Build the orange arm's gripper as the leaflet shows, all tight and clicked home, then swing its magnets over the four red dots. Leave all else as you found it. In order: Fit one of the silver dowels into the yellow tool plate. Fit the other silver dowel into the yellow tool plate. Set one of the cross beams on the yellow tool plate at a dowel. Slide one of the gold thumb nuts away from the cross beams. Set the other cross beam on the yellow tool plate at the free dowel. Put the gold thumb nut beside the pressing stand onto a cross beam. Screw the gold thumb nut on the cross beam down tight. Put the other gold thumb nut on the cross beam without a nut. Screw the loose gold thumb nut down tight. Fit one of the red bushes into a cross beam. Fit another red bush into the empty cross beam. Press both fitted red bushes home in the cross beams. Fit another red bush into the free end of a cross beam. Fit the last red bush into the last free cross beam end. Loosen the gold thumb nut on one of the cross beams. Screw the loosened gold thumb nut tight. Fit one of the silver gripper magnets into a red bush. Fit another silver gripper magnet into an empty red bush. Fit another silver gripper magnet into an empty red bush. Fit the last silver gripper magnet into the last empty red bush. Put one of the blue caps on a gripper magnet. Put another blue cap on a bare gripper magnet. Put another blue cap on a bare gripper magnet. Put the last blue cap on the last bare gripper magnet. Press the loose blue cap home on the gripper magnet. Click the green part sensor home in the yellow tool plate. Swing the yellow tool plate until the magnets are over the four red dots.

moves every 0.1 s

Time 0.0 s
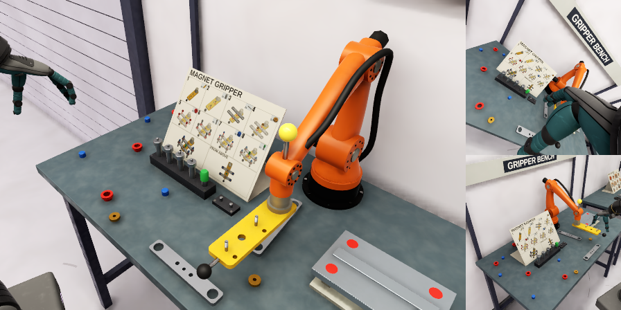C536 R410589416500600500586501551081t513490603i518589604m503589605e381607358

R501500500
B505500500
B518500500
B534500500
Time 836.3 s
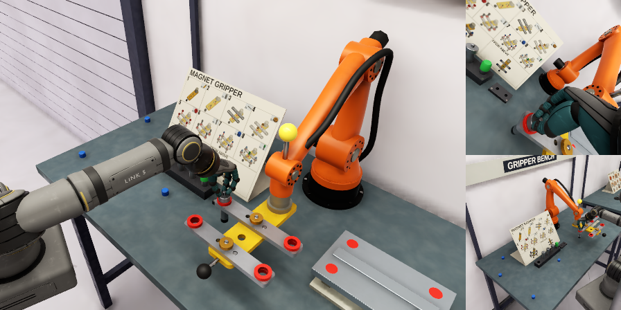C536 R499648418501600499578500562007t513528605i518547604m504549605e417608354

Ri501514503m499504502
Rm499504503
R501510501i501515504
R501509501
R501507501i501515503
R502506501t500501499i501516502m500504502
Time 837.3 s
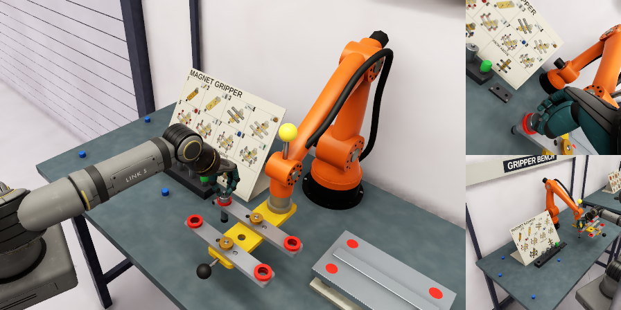C536 R499647418500600498578501562015t513529604i518561607m503551606e417608355

R501498500i499488498m500502500
Rm500501499
Ri500496499m500499499
Rm500498499
hold
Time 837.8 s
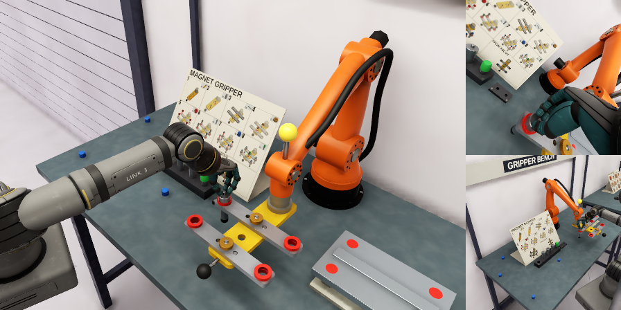C536 R499647418500600498578501562010t513529604i518550605m503551606e417608355

hold
Rt500493500i500506500m500506500
Rt500488500i500512500m500512500
Rt500484500i500516500m500515500
hold
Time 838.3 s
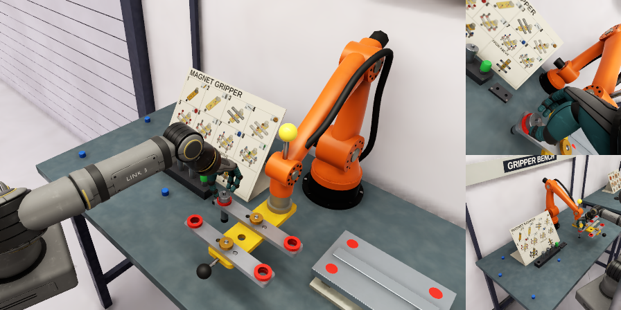C536 R499647418500600498578501562033t513517604i518563605m503563605e417608355

Rm500506500
Ri500502500
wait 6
R501500501
R503502501
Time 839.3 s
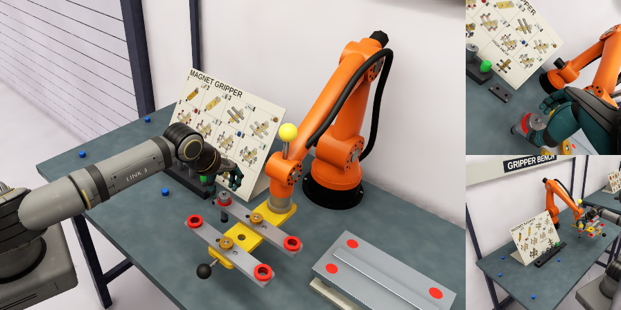C536 R499647418500600498578501562042t512512604i518567605m503566605e417608355

R503505501
R503507501
R502508501
R501507501
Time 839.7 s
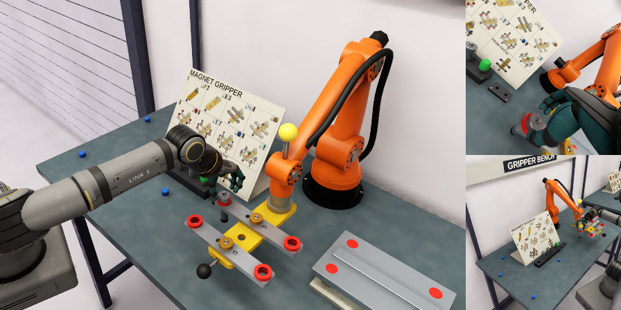C536 R500649419500600498578501562042t512512604i518567605m503566605e418608355

R500505500
R500503500
R500502500
hold
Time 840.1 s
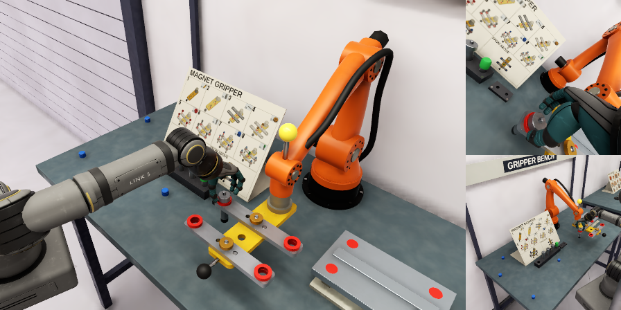C536 R500650419500600498578501562042t512512604i518567605m503566605e418609355

hold
hold
Rt500504500i500497500m500497500
Rt500506500i500495500m500495500
Rm500495500
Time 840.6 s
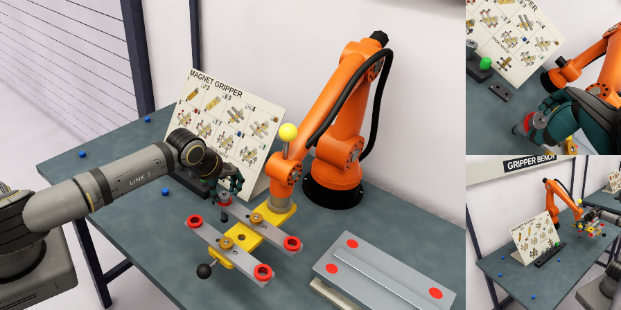C536 R500650419500600498578501562037t512514604i518564605m503564605e418609355

Rt500504500i500495500m500495500
Rt500504500i500495500m500495500
Rt500499500i500495500m500495500
Rt500498500i500495500m500495500
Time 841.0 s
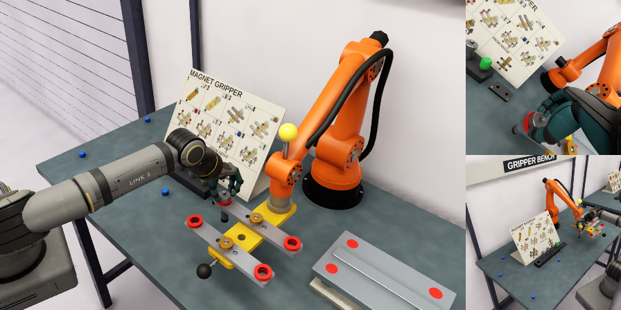C536 R500650419500600498578501562028t513517604i518558605m503557605e418609355

Ri500495500m500495500
Ri500495500m500495500
Ri500495500m500500499
Rt500503500i500499499m500499499
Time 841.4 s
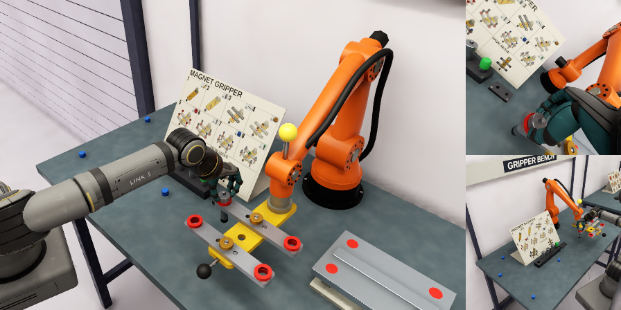C536 R500650419500600498578501562027t512515604i518554606m503555605e418609355

Rt501508499i500497499m500498499
Rt501511498i500495498m500496499
Rt501508499
Rt500507499
Rm501496499
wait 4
R500499500
R500498500
R500497500
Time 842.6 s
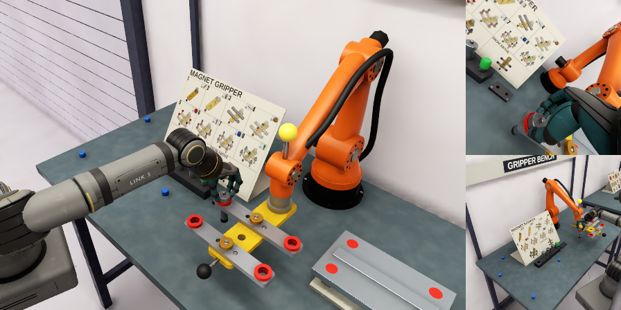C536 R500650419500600498578501562024t513517604i518554605m504554605e418609355

R500497500
R500497500
R500497500
Rt500509499i499494499
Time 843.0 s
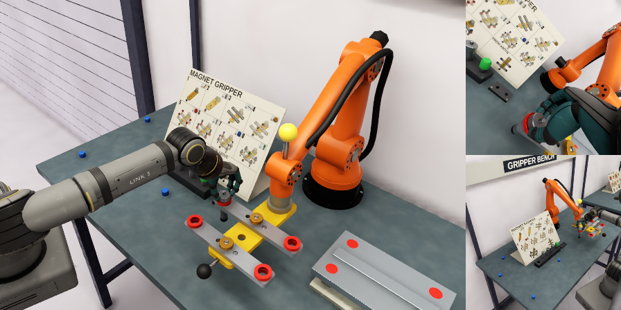C536 R500650419500600498578501562024t513517604i518554605m504554605e418608355

Rt501510498m500495498
Rt501511498i499493498
hold
hold
